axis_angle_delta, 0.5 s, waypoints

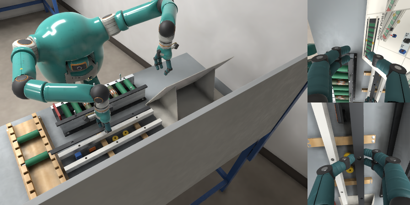R 583 -79 83, -5 -1 -100, -100 0 5, 13, tips 0 -15 144, 12 16 146, -12 16 146. L 486 307 184, -1 0 -100, 100 0 -1, 35, tips 0 27 145, 12 -26 147, -12 -26 147. Base. Camera 1207 -290 984, -52 40 -75, 56 82 5

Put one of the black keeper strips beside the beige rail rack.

right position: 0.0 0.0 -3.4; rotation: 1.00 -0.02 -0.02 0.6; gripper: 0.0; thumb: 0.0 0.3 -0.1; index: 0.0 -0.2 -0.1; middle: 0.0 -0.3 -0.1
left position: 0.0 0.0 0.0; gripper: 3.5; thumb: 0.0 0.0 0.0; index: 0.0 0.0 0.0; middle: 0.0 0.0 0.0
base: 0.0 0.0 0.0
